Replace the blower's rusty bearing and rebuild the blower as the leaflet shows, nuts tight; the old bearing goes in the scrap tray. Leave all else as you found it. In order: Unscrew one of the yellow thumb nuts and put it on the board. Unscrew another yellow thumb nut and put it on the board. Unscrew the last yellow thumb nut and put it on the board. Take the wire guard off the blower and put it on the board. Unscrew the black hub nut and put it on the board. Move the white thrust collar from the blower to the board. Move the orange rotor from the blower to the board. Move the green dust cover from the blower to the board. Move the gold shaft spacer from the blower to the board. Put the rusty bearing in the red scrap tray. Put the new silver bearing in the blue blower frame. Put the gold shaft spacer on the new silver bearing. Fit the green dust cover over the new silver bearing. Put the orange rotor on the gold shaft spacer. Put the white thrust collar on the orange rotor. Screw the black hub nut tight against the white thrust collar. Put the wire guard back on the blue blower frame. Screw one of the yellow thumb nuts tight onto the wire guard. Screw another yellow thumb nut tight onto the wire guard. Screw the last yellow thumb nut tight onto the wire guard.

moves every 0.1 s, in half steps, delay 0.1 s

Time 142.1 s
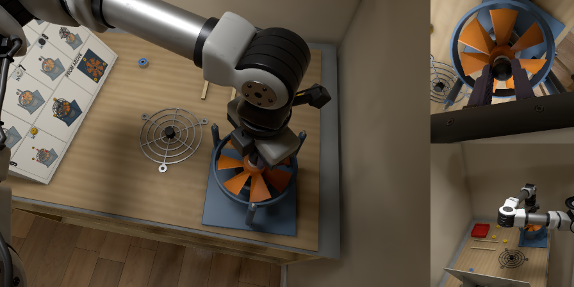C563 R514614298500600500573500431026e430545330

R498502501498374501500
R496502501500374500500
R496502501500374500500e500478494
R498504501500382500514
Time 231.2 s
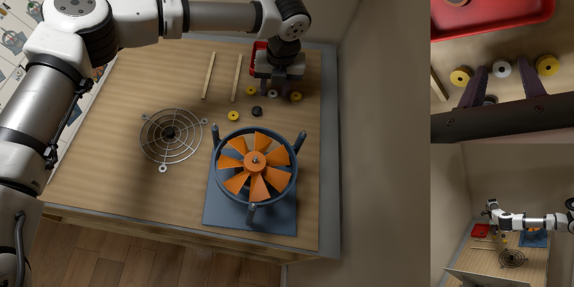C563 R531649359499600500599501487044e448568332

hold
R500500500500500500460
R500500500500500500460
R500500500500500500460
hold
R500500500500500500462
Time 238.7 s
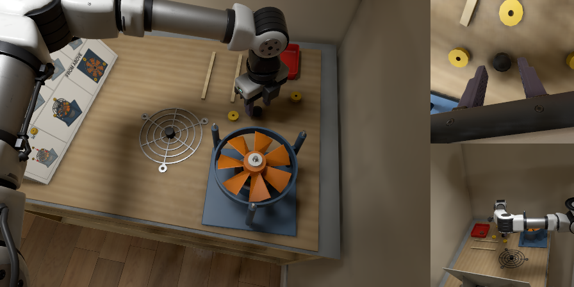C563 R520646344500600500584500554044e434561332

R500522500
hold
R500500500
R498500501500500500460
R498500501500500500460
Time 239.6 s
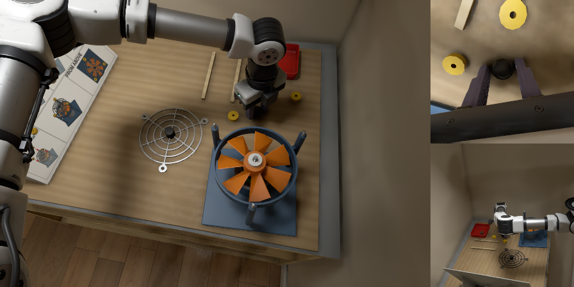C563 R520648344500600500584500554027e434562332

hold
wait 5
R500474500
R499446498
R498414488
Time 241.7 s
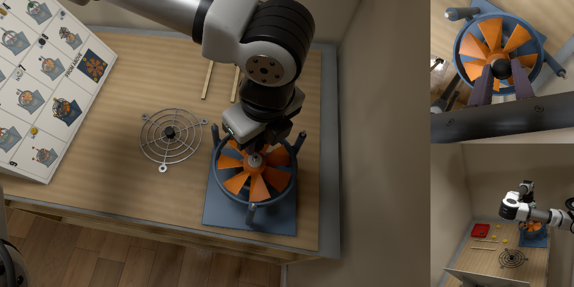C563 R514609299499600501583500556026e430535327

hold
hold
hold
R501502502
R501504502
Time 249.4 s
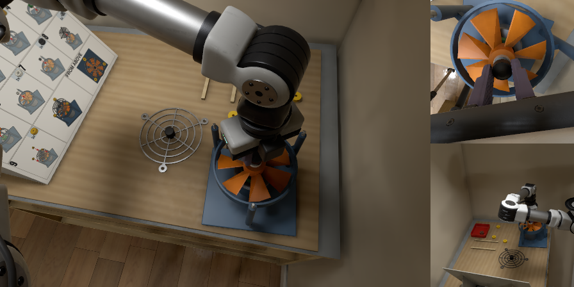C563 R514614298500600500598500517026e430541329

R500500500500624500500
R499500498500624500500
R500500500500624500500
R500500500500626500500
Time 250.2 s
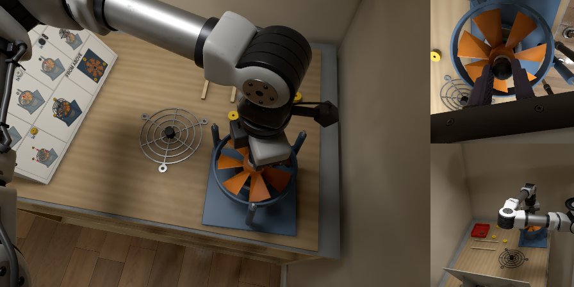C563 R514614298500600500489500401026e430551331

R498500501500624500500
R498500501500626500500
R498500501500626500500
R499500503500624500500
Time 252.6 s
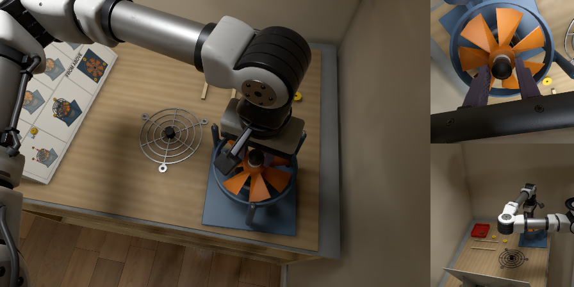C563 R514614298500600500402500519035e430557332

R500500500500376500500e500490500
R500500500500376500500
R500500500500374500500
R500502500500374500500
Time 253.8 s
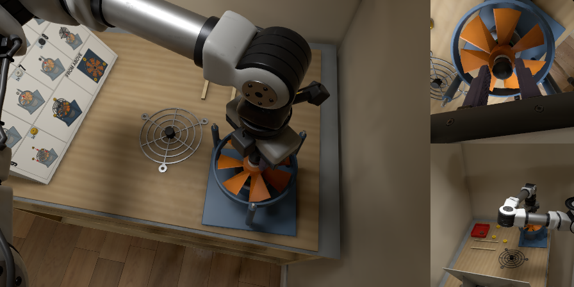C563 R513614298499600500577501436035e430545330

R500498500500374500500
R500498500500374500500
R500500500500376500500
R500502500500384500465e503480495
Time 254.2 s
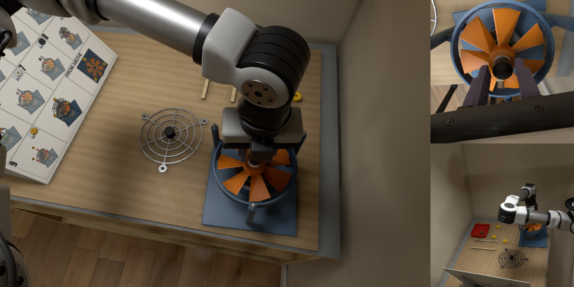C563 R514614298500600500596500529035e430539329

R500500500498424501500
R500500500500468500500
R500500500500494500500
R500500500
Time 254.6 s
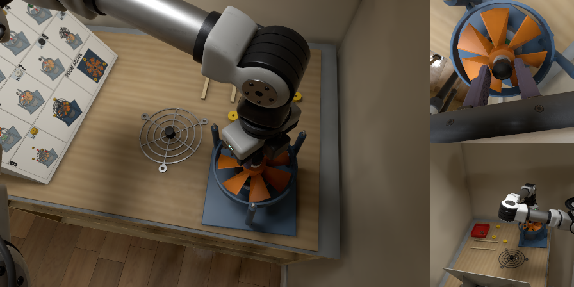C563 R514614298500600500580500559027e430538328

hold
hold
hold
R500500500500548500500
R500500500500598500500
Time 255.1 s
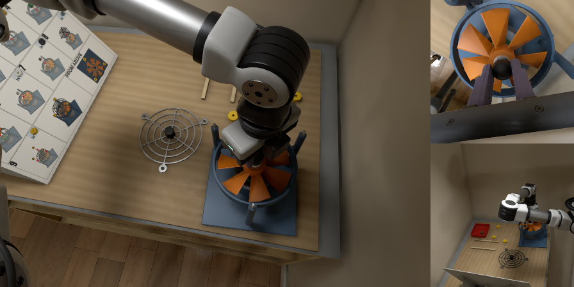C563 R514614298500600500586500551026e430539328

R500500500500624500500
R500500500500624500500
R500500500500626500500
R500500500500626500500
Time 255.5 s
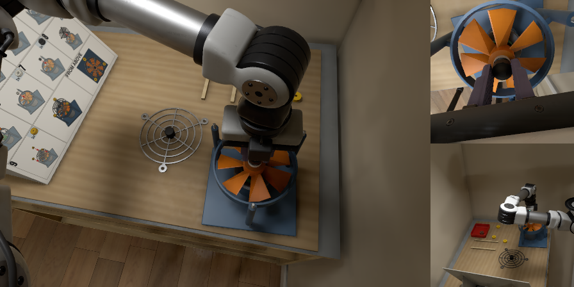C563 R514614298500600500594500467026e430544330

R498500501500626500500e497528505
R498498501500626500500
R498498501500626500500
R498498501500626500500
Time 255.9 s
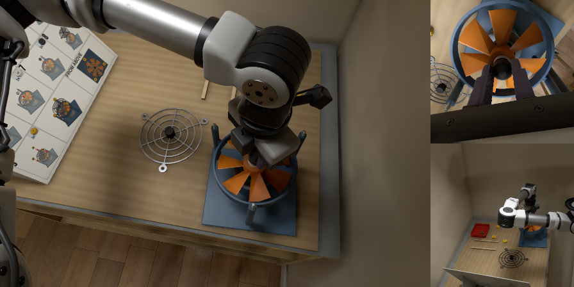C563 R514614298500600500534500406026e430549331

R498500501500624500500
R498500501500624500500
R496500501500626500500
R496498501500626500500e499524503
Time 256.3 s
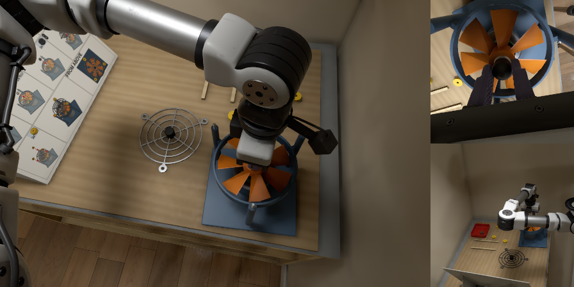C563 R514614298500600500450500414026e430553331

R497498503502626499500
R497498503502626499500
R499498503502626499500
R499498503502624499500
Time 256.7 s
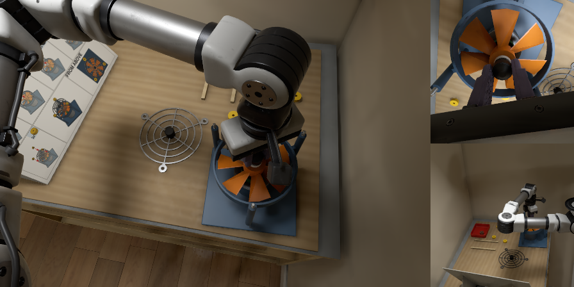C563 R514614298500600500401500484026e430557332

R499498503502624499500
R499498503502626499500
R499498503500626500500
R499498503500626500500e500516500
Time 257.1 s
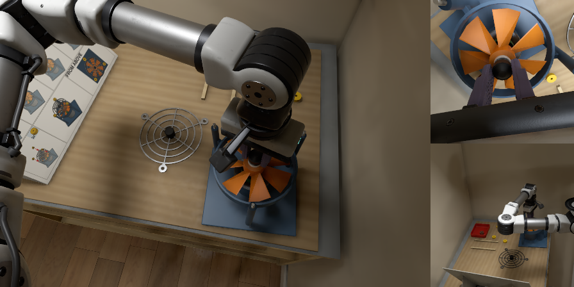C563 R514614298500600499424500565026e430559332

R501498502500626500500
R501498502500618500515
R501498502499576498509
R500498500499532498500
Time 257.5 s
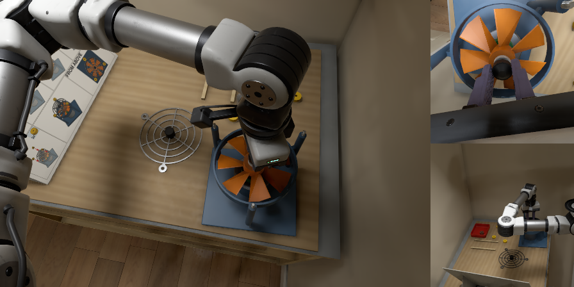C563 R513614298500600499490501599026e430562332

hold
R500500500500500500500
hold
R500500500500490500500
R500500500500450500500
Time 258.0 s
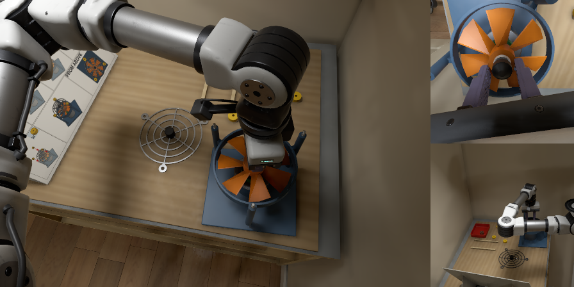C563 R514614298500600499492501600035e430562332

R500500500500406500500
R500500500500382500500e500488500
R500500500500376500500
R500500500500376500500
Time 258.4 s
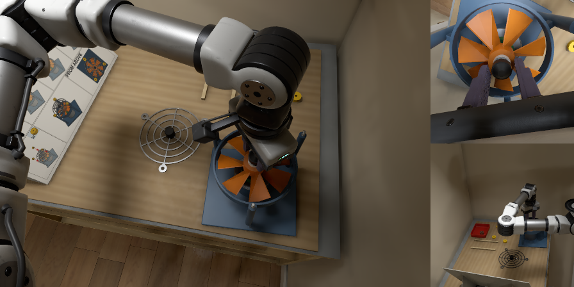C563 R514614298501600500426500568035e430559332

R500502500500376500500
R500498500500374500500e500492500
R500498500500374500500
R500500500499376498500
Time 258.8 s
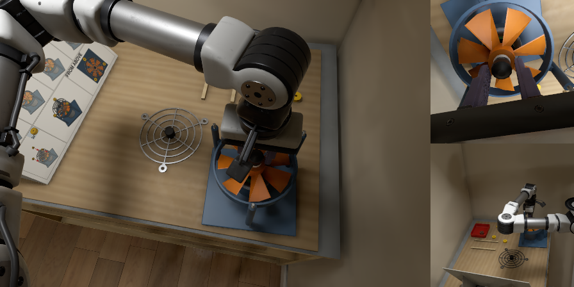C563 R513614298500600500401500487035e430557332

R500500500499376498500
R500500500500374500500
R500500500500374500500
R500500500500376500500
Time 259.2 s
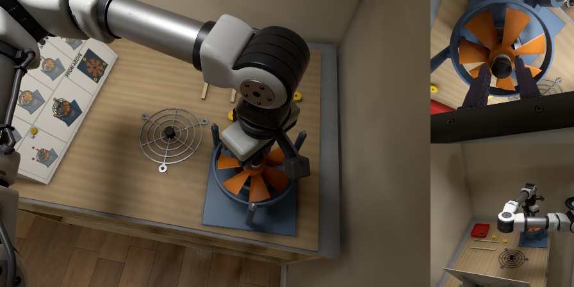C563 R513614298500600501438501422035e430553332

R500500500500376500500
R500500500500374500500
R500500500499374498500
R501498502499376498500
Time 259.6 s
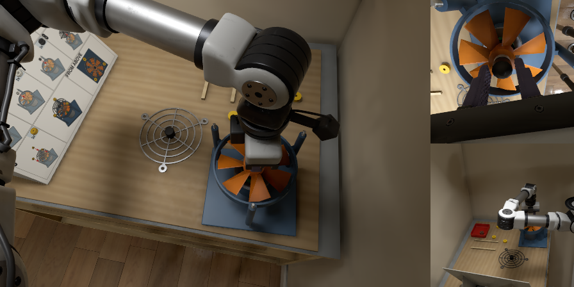C563 R514614298500600501520501402035e430549331

R500500500500376500500
R500500500500374500500
R500500500500374500500e503484495
R500500500500376500500
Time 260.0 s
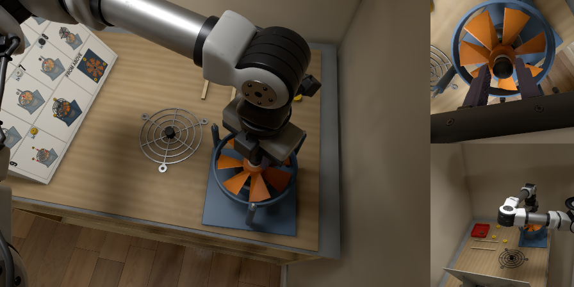C563 R514614298500600500588500453035e430544330

R500500500500376500500
R500500500500376500500
R500500500500382500465
R500500500500424500500
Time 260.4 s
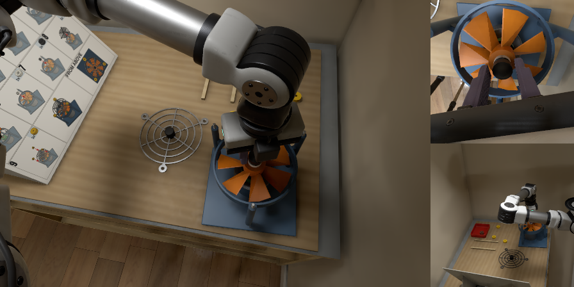C563 R513614298499600500593500537035e430539329

R500500500500468500500
hold
hold
hold
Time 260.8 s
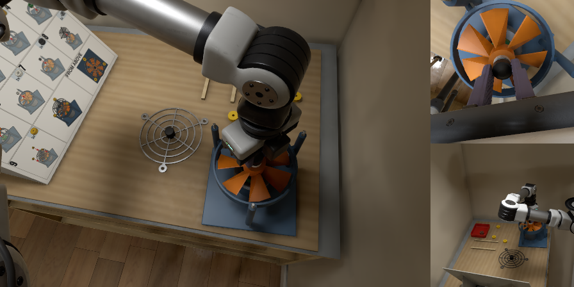C563 R514614298500600500582500558026e430538328

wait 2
R500500500500548500500
R500500500500598500500
R499500498500624500500e492532509
R499500498500624500500
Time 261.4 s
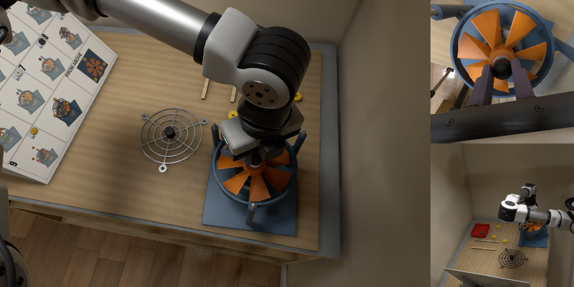C563 R514614298500600500598500519026e430541329

R499500498500626500500
R499498498500626500500
R497498499500626500500
R497498499500624500500
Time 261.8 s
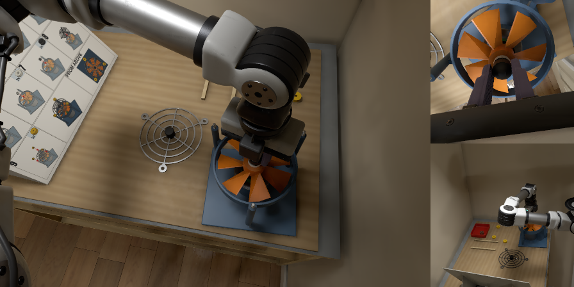C563 R514614298500600501577500436026e429547330

R497498499501624502500e502528506
R497498499501626502500
R497498499500626500500
R498498501500626500500
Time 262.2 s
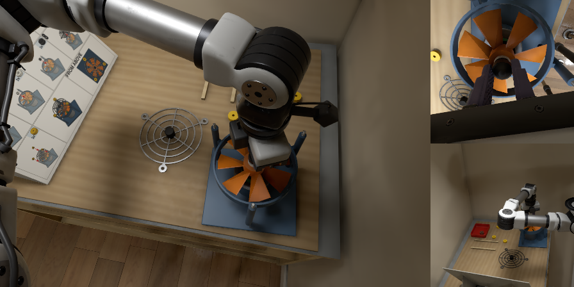C563 R514614298501600500501500400026e429552331

R498498501501624502500
R498498501503624501500
R498498501502626499500
R498498501500626500500
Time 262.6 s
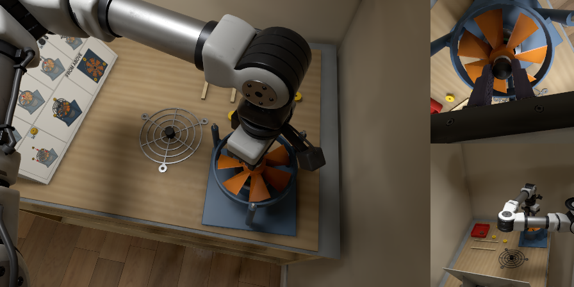C563 R514614298501600500424500435026e430555332

R499498503500626500500e503522501
R499498503502624499500
R499498503502624499500
R499498503500624500500
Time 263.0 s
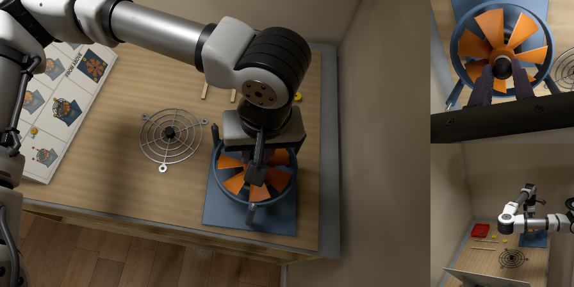C563 R514614298500600500401500517026e430559332

R501498502500626500500
R501498502502626499500
R501498502500626500500
R501498502500616500515
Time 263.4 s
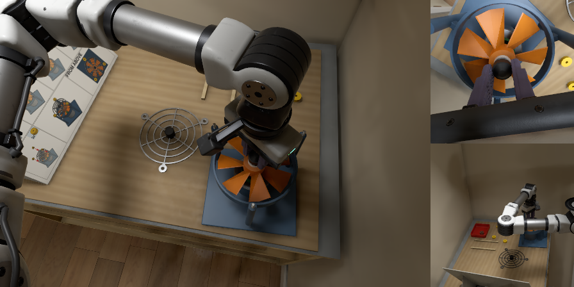C563 R514614298500600500450500587026e430560332

R503498501500576500509
R503498501499532498500
hold
hold
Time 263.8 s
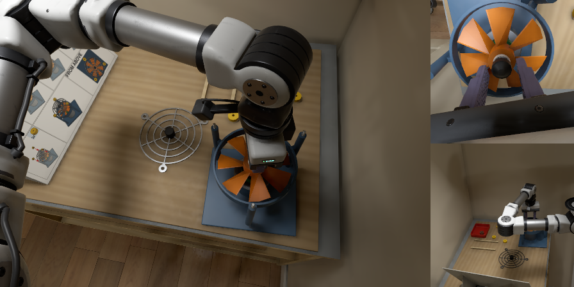C563 R514614298500600499493501600036e430561332

hold
R500500500500492500500
R500500500500452500500e502500499
R498500501500406500500
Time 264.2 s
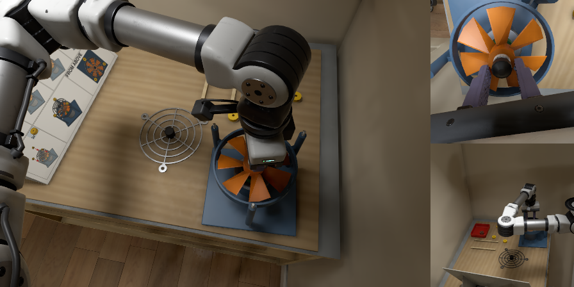C563 R514614298500600499481501598035e430561332

R500500500500380500500
R500500500500376500500
R500500500500376500500e504492499
R500500500500376500500
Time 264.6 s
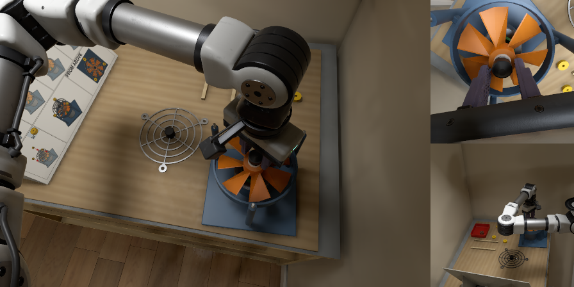C563 R514614298501600500414501551035e430559332

R500500500500374500500
R500500500500374500500
R500500500500374500500
R500500500500376500500
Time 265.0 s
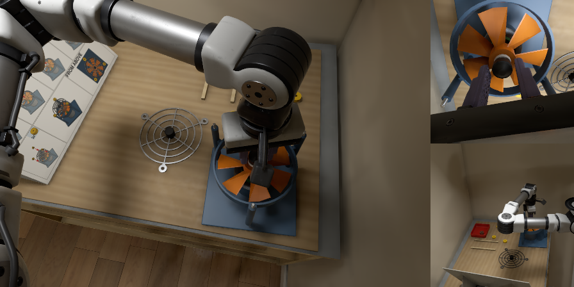C563 R514614298500600501406501466035e430556332

R500500500499376498500
R500500500499376498500
R500500500500374500500e496486499
R500498500498374501500
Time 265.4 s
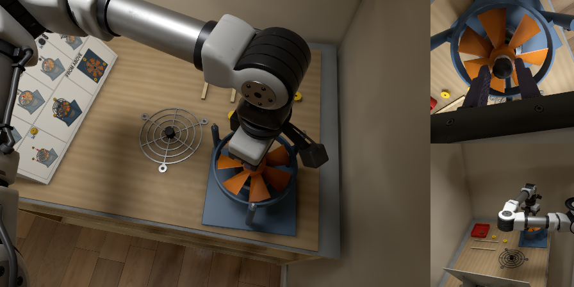C563 R514614298500600501466501406035e430552331

R500500500500376500500
R500500500500376500500
R499500498500376500500
R500500500500374500500e497486499
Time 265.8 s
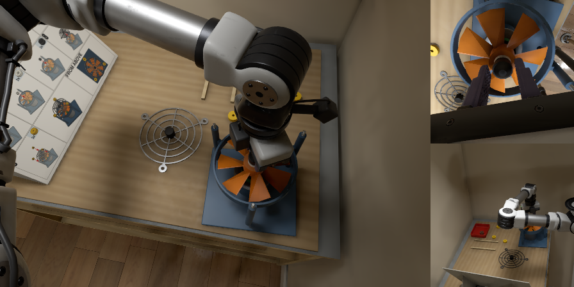C563 R514614298500600500550500413035e430548331

R498500501500374500500
R498500501500376500500
R500500500500376500500
R500500500500376500500
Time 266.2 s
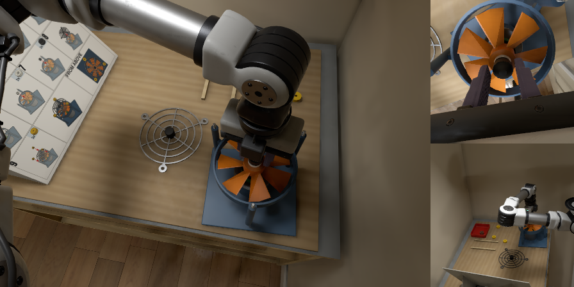C563 R514614298500600500600500494035e430544330

R500500500500374500500
R501500502500382500465
R502500499500424500500
R500500500500470500500
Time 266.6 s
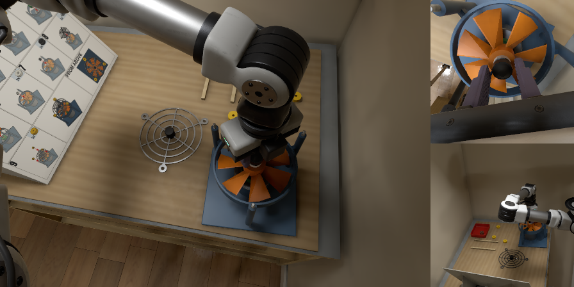C563 R514614298500600500583500555035e430538328

hold
hold
R500498500500500500500
hold
hold
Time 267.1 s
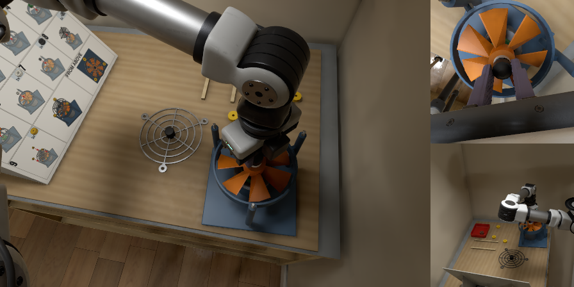C563 R514614298500600500582500557026e430538328

hold
R500498500500548500500e499518504
R500498500500598500500
R501498502500624500500
R501498502500624500500
